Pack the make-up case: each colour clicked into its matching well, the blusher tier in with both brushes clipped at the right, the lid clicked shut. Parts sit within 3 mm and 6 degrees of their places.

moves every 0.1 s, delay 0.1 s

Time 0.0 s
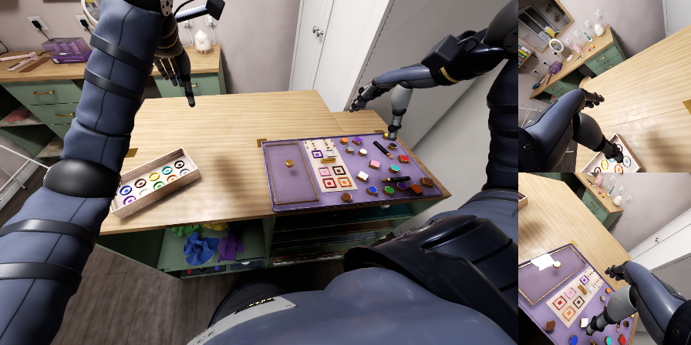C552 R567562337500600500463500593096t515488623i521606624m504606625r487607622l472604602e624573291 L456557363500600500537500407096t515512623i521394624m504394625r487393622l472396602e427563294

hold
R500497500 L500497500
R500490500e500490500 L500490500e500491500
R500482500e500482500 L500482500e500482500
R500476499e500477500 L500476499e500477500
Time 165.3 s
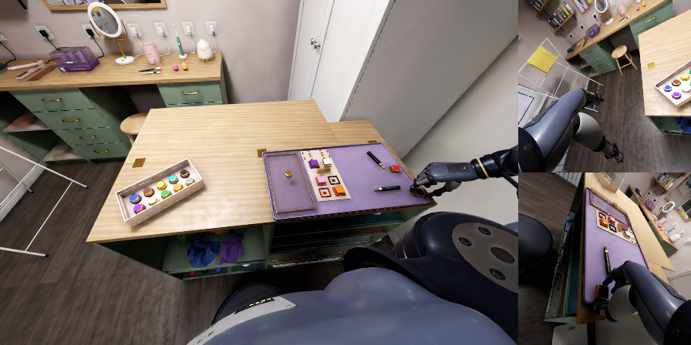C551 R640628329500600500407500537020t515524625i515575626m506544574r490540566l479539560e635548259 L373556268500600500560500420096t515512623i521394624m504394625r487393622l472396602e373548180

Rt500501500i500498500
Rt500504499i500492499m500500499r500500499l500500499
Rt501508498i501488498m500500497r500500497l500500497
Rt501510497i501486497
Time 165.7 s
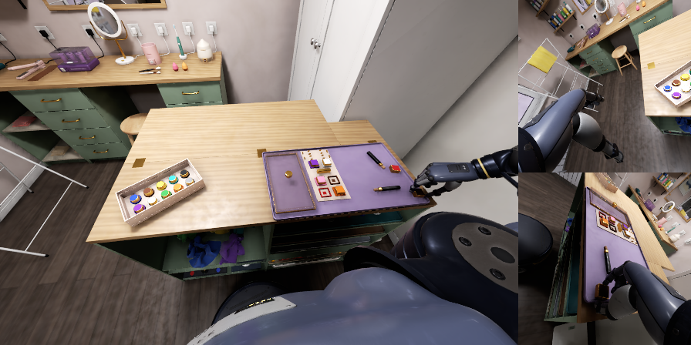C551 R641628329500600500407500537018t515526625i515575626m506544574r490540566l479539560e635548259 L373557268500600500560500420096t515512623i521394624m504394625r487393622l472396602e373548180

Rm500500497r500500497l501500497
Rt502508498m500500497r500500497l501501498
R501502500500500500500m500500497l501501498
Rm500500497r500500497l500500498
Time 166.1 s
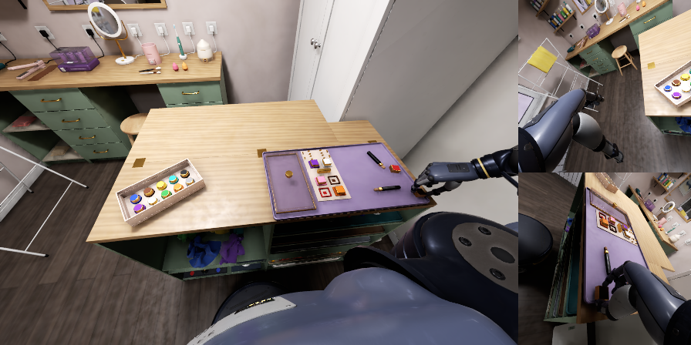C551 R640627329500600500407500537013t514530623i515571625m506544570r490540561l479540555e635548259 L373557268500600500560500420096t515512623i521394624m504394625r487393622l472396602e373548180

Rm500500497l500500498
Rm500500497r500501497l500500498
hold
Rm500500497r500501498l500501498
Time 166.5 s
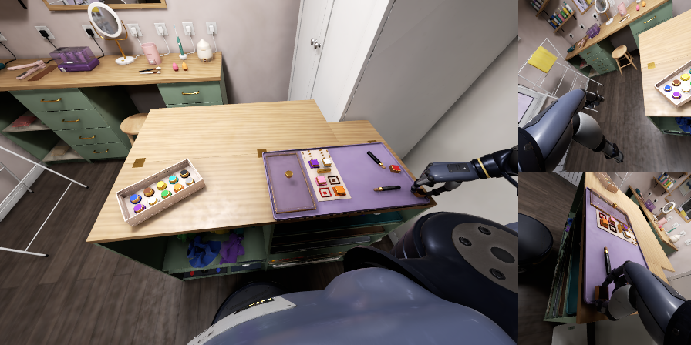C551 R640627329500600500407500537013t514529623i515571625m506544566r490541558l479540553e635548259 L373557268500600500560500420096t515512623i521394624m504394625r487393622l472396602e373548180

hold
hold
Rt501507498m500501499r499501499l500501499
hold
hold
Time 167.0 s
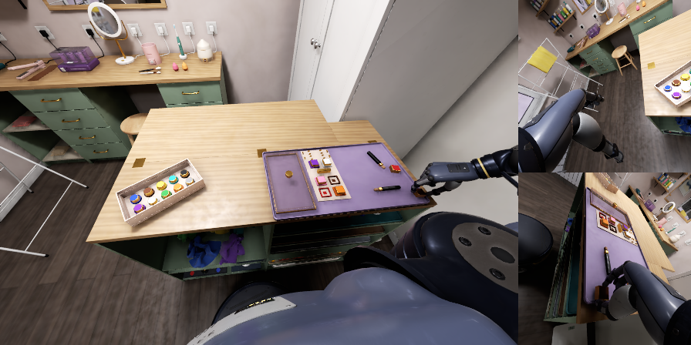C551 R640627329500600500407500537013t514530623i515571625m506544563r490542556l478542551e635548259 L373557268500600500560500420096t515512623i521394624m504394625r487393622l472396602e373548180

R501500500
hold
R501501500
hold
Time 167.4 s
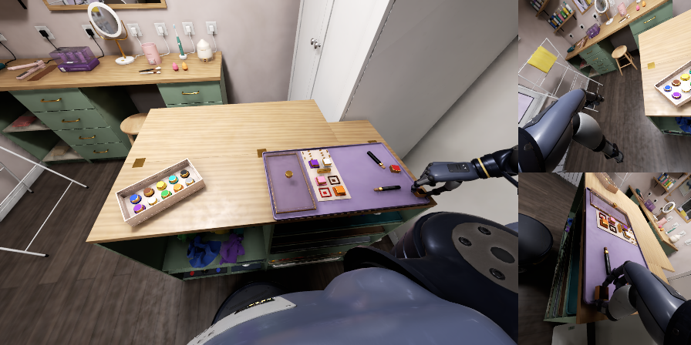C551 R640627329500600500407500537013t514530623i515571625m506545563r490542556l478542551e635548259 L373557268500600500560500420096t515512623i521394624m504394625r487393622l472396602e373548180

Rt501504499i501494499r500501500
Rt500501500i500499500r500501500
Rt500499500i500501500r500499500
Rt500498500i500501500r500499500
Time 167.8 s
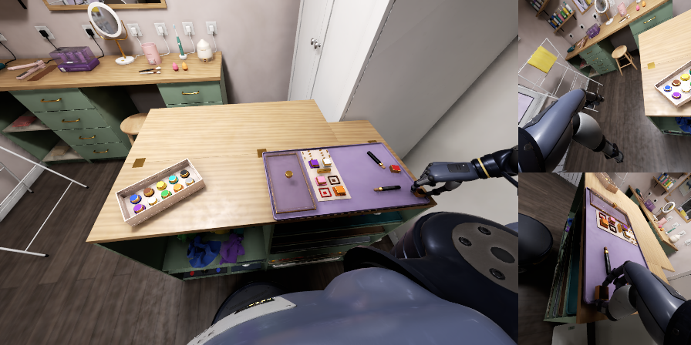C551 R640627329500600500407500537014t514530623i515573625m506545563r490542556l478542551e635548259 L373556268500600500560500420096t515512623i521394624m504394625r487393622l472396602e373548180

R500500500
R500497500
R501493500t500497500i500501500
R501487500t500498500
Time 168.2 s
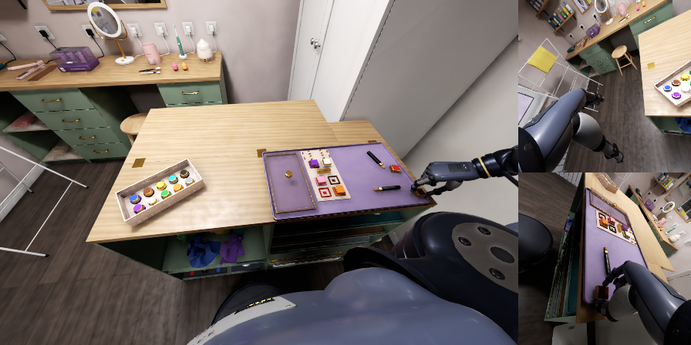C552 R640627329500600500407500537016t514528623i515574625m506545563r490541556l478542551e634548259 L373556268500600500560500420096t515512623i521394624m504394625r487393622l472396602e372548180

R500481501t500498500
R500475501t501495501m500499504r500500503l500499501
R501478501t501494501i500499500m500498507r500499504l501498505
R502492502m500498507r500499507l500499504
